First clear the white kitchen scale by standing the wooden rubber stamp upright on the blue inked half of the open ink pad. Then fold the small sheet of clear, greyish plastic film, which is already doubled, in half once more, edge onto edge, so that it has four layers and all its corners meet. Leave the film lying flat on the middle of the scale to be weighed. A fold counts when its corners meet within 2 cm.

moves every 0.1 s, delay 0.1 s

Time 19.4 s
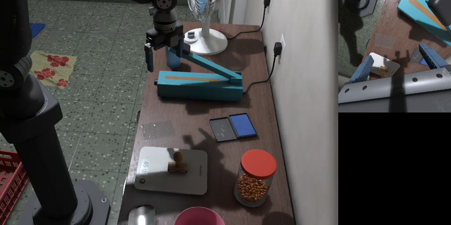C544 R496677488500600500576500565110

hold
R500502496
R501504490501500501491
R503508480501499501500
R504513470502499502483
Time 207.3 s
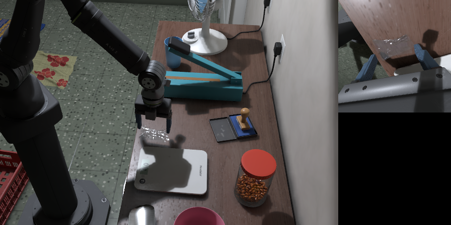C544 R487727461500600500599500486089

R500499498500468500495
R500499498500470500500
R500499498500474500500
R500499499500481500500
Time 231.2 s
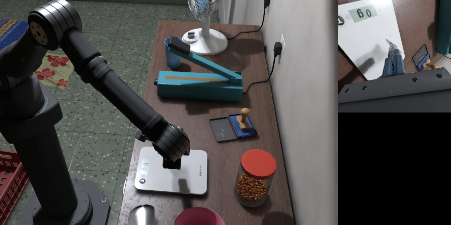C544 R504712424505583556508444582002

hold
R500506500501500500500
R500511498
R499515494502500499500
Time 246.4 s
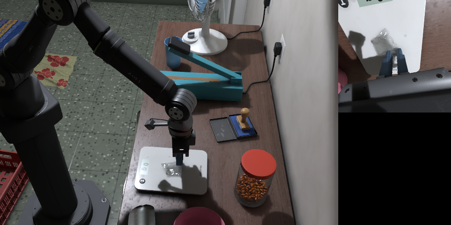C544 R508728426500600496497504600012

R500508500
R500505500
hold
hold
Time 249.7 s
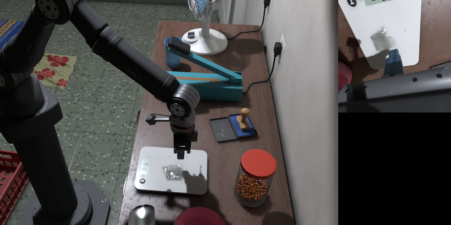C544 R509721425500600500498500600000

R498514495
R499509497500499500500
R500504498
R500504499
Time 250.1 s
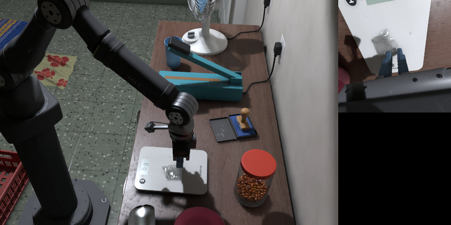C544 R508725423500600500496500600014

R500508500
R500510500
R500509500
R500508500
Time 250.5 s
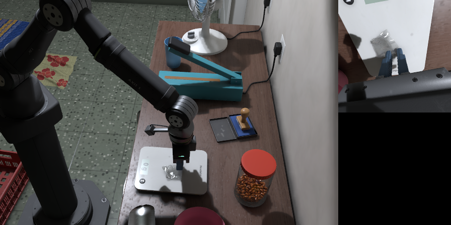C544 R508728423500600500496500600014

R500506500
R500504500
hold
hold
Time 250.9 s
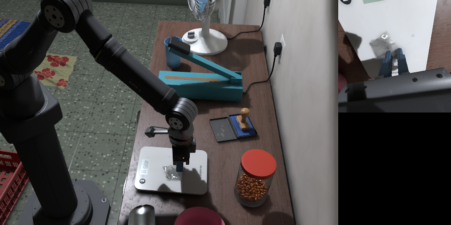C544 R508730423500600500496500600014

R500504500
R500504500499500500496
hold
hold
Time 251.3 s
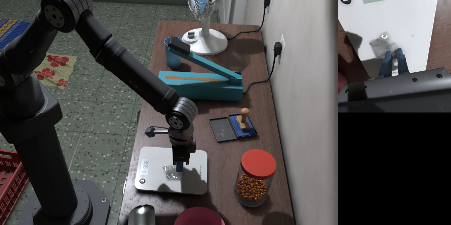C544 R508730423500600499496501600014

hold
R500505501500500500497
hold
R499505502500500500497
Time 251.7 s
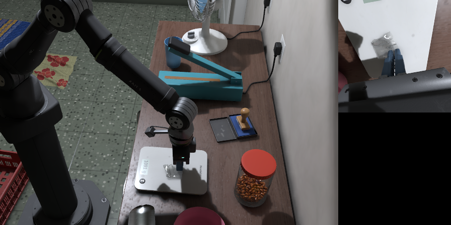C544 R508730423500600498496502600004

R499505503
R499505504501500500506
hold
R499505503
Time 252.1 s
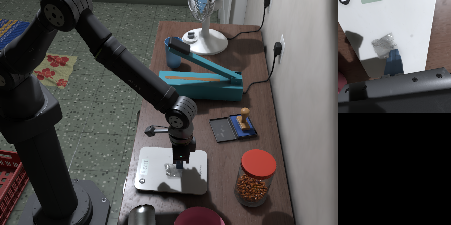C544 R508730424500600499496501600000

hold
hold
hold
hold
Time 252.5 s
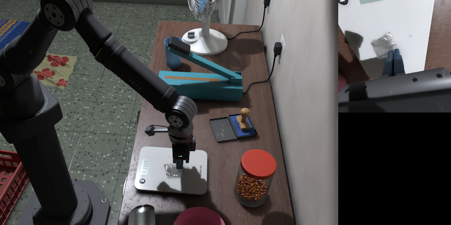C544 R508730424500600499496501600002

hold
R499501501
R499497501
R500494501
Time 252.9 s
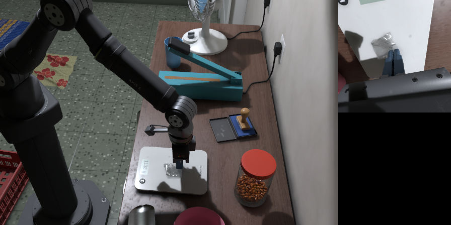C544 R508730424500600499496501600002

R501490501
R503484504500501500500
R504479507500502500500
R504478509501502500500
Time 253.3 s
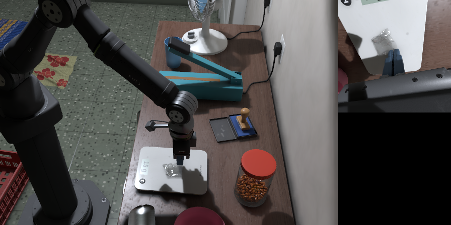C544 R509725425500600499497501600002

R504482507501502500500
R503489504
hold
hold
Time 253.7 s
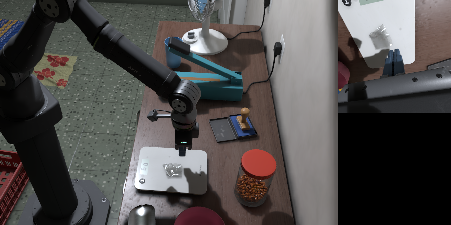C544 R510719428500600500499500600002

hold
R497495500500500500511
R495488500500500500539
R492477501
R489471501500500500540
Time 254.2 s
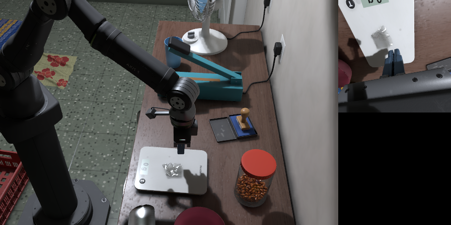C544 R509715428500600500499500600012

R487466501500500500540
R488467501500500500538
R490473502
R494483501
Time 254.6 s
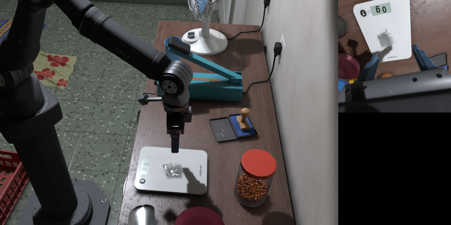C544 R504702428500600500499500600080

R497492501
R499497500
hold
hold
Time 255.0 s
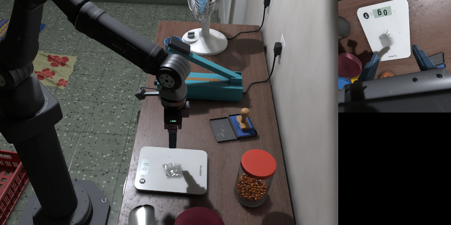C544 R502699429500600500499500600080

hold
hold
hold
hold
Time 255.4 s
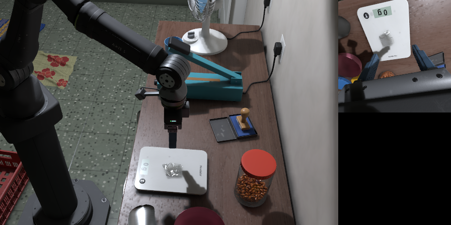C544 R502699429500600500499500600080

hold
hold
hold
hold
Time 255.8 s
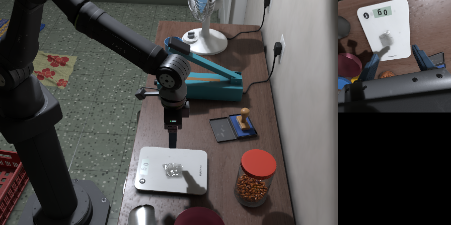C544 R502699429500600500499500600080

done
